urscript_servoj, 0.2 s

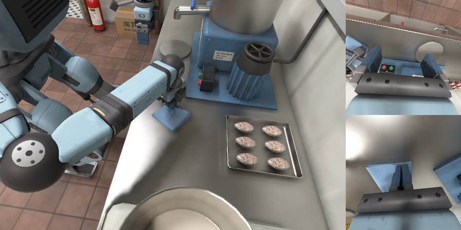R joints 67 35 -85 98 70 -82 94, 580 -153 22, 3 4 -100, 51 86 5, 3. L joints 74 23 -77 115 79 -102 89, 457 38 174, 0 0 -100, 0 100 0, 94. Torso joints 307. Camera 625 -619 576, -5 60 -80, 99 14 5
servoj([1.1774, 0.6052, -1.4815, 1.7089, 1.2274, -1.4307, 1.6361]) # right
rq_move(247) # right
servoj([1.2965, 0.3991, -1.3514, 2.0003, 1.3833, -1.7732, 1.5535]) # left
rq_move(0) # left
set_torso([0.307])

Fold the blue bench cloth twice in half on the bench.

servoj([1.1915, 0.6113, -1.4696, 1.7264, 1.2415, -1.4520, 1.6420]) # right
rq_move(243) # right
